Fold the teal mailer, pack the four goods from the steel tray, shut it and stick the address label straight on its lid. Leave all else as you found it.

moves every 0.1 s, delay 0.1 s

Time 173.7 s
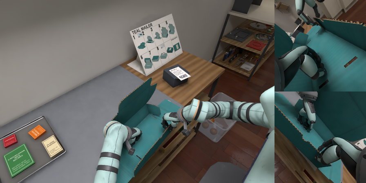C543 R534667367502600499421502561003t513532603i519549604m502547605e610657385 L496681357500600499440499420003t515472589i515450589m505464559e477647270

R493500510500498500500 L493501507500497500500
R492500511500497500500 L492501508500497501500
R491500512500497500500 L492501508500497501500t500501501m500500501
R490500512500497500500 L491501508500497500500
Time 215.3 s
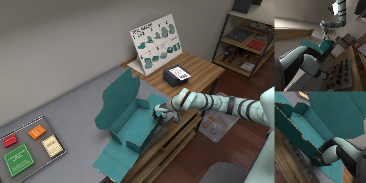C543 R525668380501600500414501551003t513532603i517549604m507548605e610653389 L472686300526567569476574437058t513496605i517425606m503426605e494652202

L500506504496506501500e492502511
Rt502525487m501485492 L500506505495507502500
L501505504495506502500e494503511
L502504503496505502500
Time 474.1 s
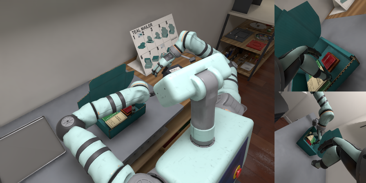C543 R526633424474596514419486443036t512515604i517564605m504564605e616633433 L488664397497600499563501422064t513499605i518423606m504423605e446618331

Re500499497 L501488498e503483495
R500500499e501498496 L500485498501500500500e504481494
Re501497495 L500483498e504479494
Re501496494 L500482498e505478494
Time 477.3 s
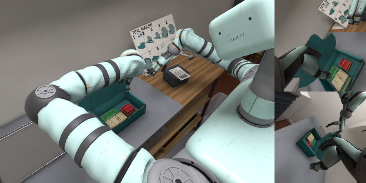C543 R524631425473595512425487435055t512506604i518573605m504573605e616620419 L484626391495600500544502410055t513495605i518427606m504427605e450572312

R495495500501494500500 L492497488500512501500t500497500i500502500m500501500
R495495500501494500500 L492497488500512501500t500501500i500498500m500498500
R495494501501494500500 L491498487499512502500
R494494501501494501500 L491498488499513502500
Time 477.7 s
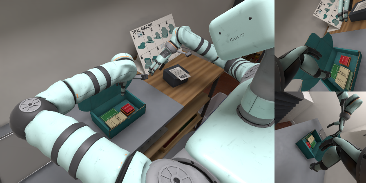C543 R522630426472595511431488428055t512506604i518573605m504573605e613618421 L480625386492600500526502404055t513494605i518427606m504427605e445574304

R494495500501494501500 L492498488500513501500
R495496500501494500500 L491497488500513501500
R494495500501494500500 L490497488499514501500
R494495501501494500500 L491497488499514502500
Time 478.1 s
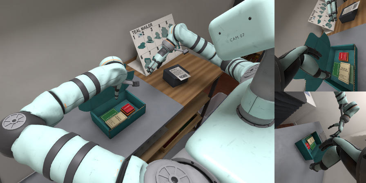C543 R519628426470595509438488422055t512506604i518573605m504573605e608617422 L476625381490600501506502400055t513494605i518426606m504426605e442576295

R494495501502494500500 L491497489500514502500
R494496501502493500500 L490498490501514501500
R494496501501493500500 L490499489501514501500
R494496500501493500500 L489498489501515502500
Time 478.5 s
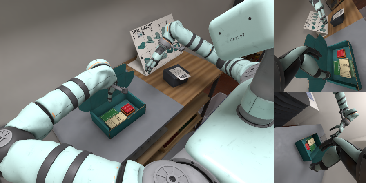C543 R516627427469595508447490416055t512506604i518573605m504573605e603615424 L472624377489599504484502401055t513494605i518426606m504426605e439578287

R494497500501494500500 L489498490501515502500
R494497500501494500500 L489497491502515502500
R494497501502493500500 L489497491502515502500
R494497501502493500500 L489498491502515502500
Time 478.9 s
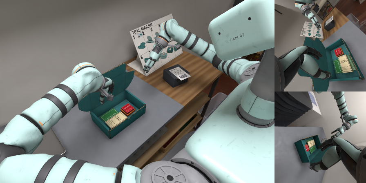C543 R514627428469595506456491411055t512506604i518573605m504573605e598613424 L467624373487599510462504408055t513494605i518426606m504426605e438580280

R493497500502493500500 L488498491502515502500
R493498500503494500500 L489498492502515502500
R493498500503494499500 L488498492501515502500
R493498499503494499500 L489498493501515502500
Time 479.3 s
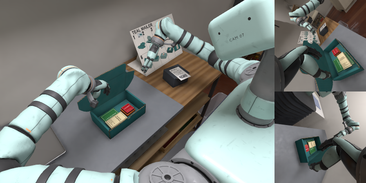C543 R510626428469595506465495406055t512506604i518573605m504573605e592611425 L461623370487598515442505419055t513494605i518426606m504426605e437583276

R493498499504494499500 L489498494502515501500
R493498500504494499500 L489498495502515502500
R493498500504494499500 L490499495502515502500
R494498500503494499500 L492499497502515502500
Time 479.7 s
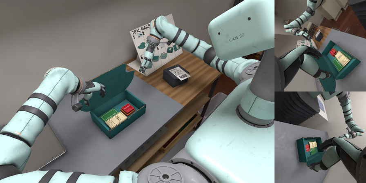C543 R507626429470595508474500403055t512506604i518573605m504573605e587609425 L456623369489597521424505435055t513494605i518426606m504426605e437586274

R494498499503494499500 L492499498501515502500
R494499500504494500500 L493498498501514503500
R493499500504494500500 L494498499501514503500
R493498499503495499500 L493499501500513504500
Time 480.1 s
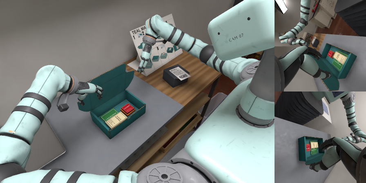C543 R504627429470595510483505402055t512506604i518573605m504573605e582607425 L453623368491596525412504453055t513494605i518426606m504426605e437588277

R494498499503495499500 L492500502499513505500
R494499499503494499500 L492500502499513505500
R494499499503494499500 L492500503500512505500
R494499498503495500500 L492500504500512505500
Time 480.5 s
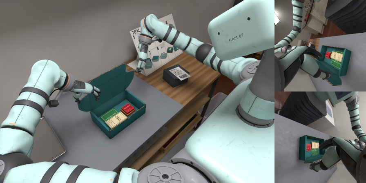C543 R500627429471595511492509401055t512506604i518573605m504573605e577605424 L449624370489596526404497472055t513494605i518426606m504426605e438588283

R495498498504495500500 L493500504500512505500
R495498499503495499500 L492501504499511505500
R495498499503496499500 L492501505499511504500
R494499498503496499500 L492501506500510504500
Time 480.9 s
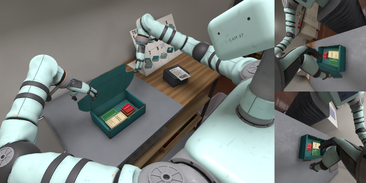C543 R498627429470595514499514401055t512506604i518573605m504573605e573603424 L445625373488595528401491490055t513494605i518426606m504426605e440588290

R494499498503495499500 L493501506500510505500
R495498498503495500500 L494501506500510505500
R496498499502496500500 L494501506500509504500
R496499499502497500500 L494501506500509504500
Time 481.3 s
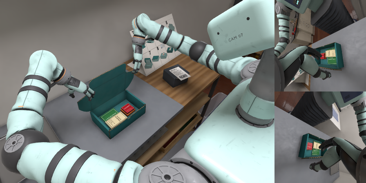C543 R495627428470594515506518402055t512506604i518573605m504573605e569601422 L441626376487595529401485504055t513494605i518426606m504426605e442588297

R496499498502497500500 L495500506500508503500
L497499503500505502500
hold
L501499499
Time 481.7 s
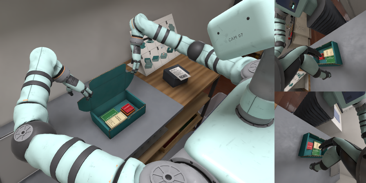C543 R494627428470594516509519402055t512506604i518573605m504573605e567601422 L439626378487594530402482513055t513494605i518426606m504426605e443587301

hold
hold
hold
R500498499
hold
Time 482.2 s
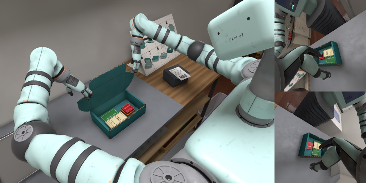C543 R494627428470594516509519402055t512506604i518573605m504573605e567601422 L439627378486594530402482512055t513494605i518426606m504426605e443587301

hold
hold
R501502498t500505500i500494500m500495500 L502502499t500497500i500504500m500505500
R500506498501500500500 L502505500500500501500
R500508499m500495500 L501507500501500501500m500505500
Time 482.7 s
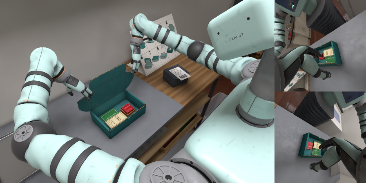C543 R493628428470594516509519402050t512508604i517571605m504571605e567602422 L439628378486594530402482512052t513493605i518428606m504428605e443588301

R501509500501500501500t501508500i500496500m500498500 L501508499t500498500i500503500m500503500
R501509499t500501500i500500501 L501509499501500501500t500497500
R500509499501500501500 L501509499501500501500t500500499i500501500
R500509499501500501500i500501500 L501509499501500501500t500495499i500504499m500503499
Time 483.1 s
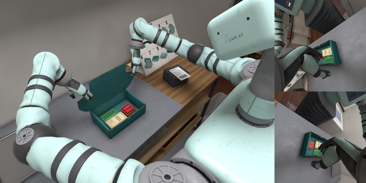C543 R493632428469594517509521403041t513513604i517567605m504568605e567604421 L439631378485594531403480512047t513491605i518431606m504432605e443590300

R500508499501500501500 L501508500501500501500t500501500i500501500m500501500
R500508499501500501500 L500508500501500501500t500499500m500499500
R500507499 L500507499
Lm500499500
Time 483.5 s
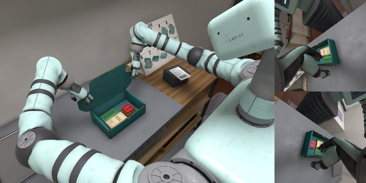C543 R493637428468593518509522403044t512511604i517568605m504568605e568608420 L439636378484593533403479512044t513489604i518433606m504433605e443594300

R501500499501500500500
hold
hold
R502498499t500503500i500497500m500498500 L502499498t500497500i500503500m500503500
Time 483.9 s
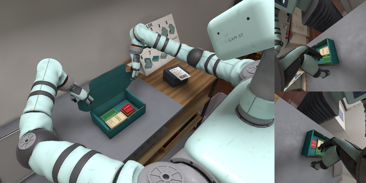C543 R492638428468593519509523403044t512511604i517568605m504568605e568608420 L439637378484593533403479512044t513489604i518433606m504432605e443594300

R503498498t500505500i500495500m500495500 Lt500495500i500505500m500505500
R503499497 L503499497i500505500e499498499
R504500495t500505500i500495500m500495500 L504500495t500496500i500506500m500505500
R505500494500501501500t500504500i500495500m500495500 L505500495501499500500t500496500i500506500m500505500
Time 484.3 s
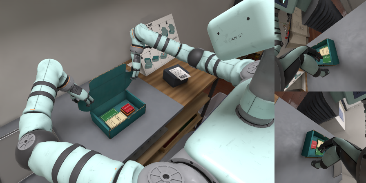C543 R493638428468593519509523403036t513515604i517563605m504564605e569609421 L440637378484593533403479512035t513485604i518437606m504437605e442593298

R505499493t500504500i500495500e503507497 L506500495501498500500t500496500i500506500
R504499492499503501500t500504500i500495500m500495500 L507500494501497500500t500496500i500506500m500505500
R504500492499504502500t500504500i500495500m500496500 L508500494502496499500t500496500i500506500m500505500
R504501492499504502500t500504500i500495500m500496500 L508500496502496499500t500496500i500507500
